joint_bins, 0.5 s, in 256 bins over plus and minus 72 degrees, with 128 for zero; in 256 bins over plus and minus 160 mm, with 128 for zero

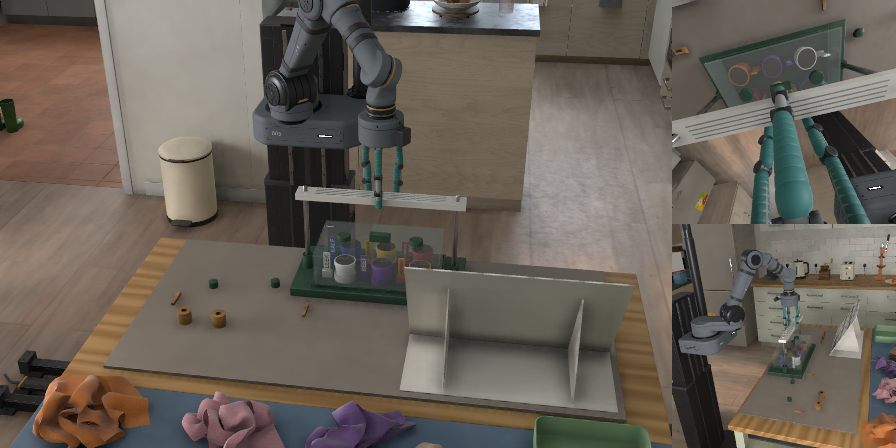R joints -12 -36 22 107 -16 59 2, 440 293 234, 0 0 -100, 50 -86 0, 57. Torso joints 878. Base. Camera 2205 544 1141, -86 -17 -48, -19 98 -2

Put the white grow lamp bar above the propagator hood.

128 128 128 128 128 128 128 138 128 128 128 128
